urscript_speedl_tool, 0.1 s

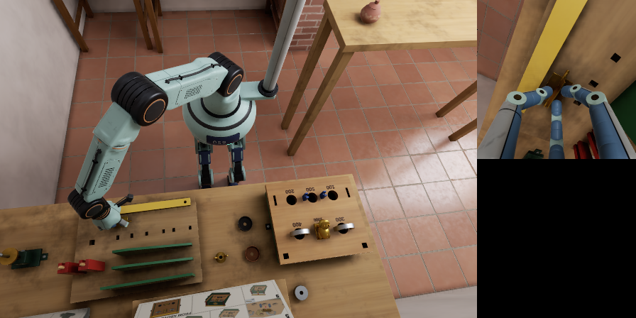R -378 1013 214, 1 100 -1, 15 -1 -99, 17, tips 0 -16 147, 15 9 147, -15 9 147. Base. Camera 1870, 6 90 43, 100 -7 0

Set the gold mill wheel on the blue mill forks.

speedl(in_tool([-0.004, 0.001, 0.009, 0.00, 0.00, 0.00]), a=5)
rq_move(239)
set_thumb([0.000, 0.011, 0.000])
set_index([0.000, 0.000, 0.000])
set_middle([0.000, 0.000, 0.000])
set_base([0.000, 0.000, 0.00])
